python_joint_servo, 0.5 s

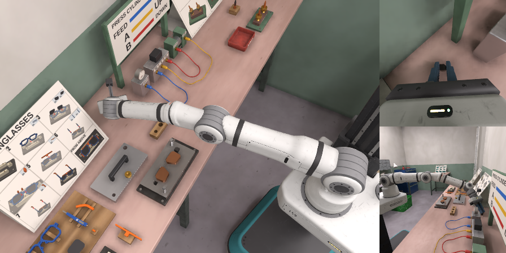R joints 68 81 29 -46 49 -104, 272 -843 33, -34 -62 -71, -88 48 0, 16. Torso joints 488. Base. Camera 692 -7 1177, -40 -38 -83, -69 73 0
arm.servo_j([1.184, 1.416, 0.501, -0.808, 0.852, -1.815])
arm.gripper.move(0.016)
torso.move(0.488)
base.move(0.000, 0.000, 0.000)

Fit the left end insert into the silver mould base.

arm.servo_j([1.181, 1.350, 0.584, -0.817, 0.837, -1.804])
arm.gripper.move(0.007)
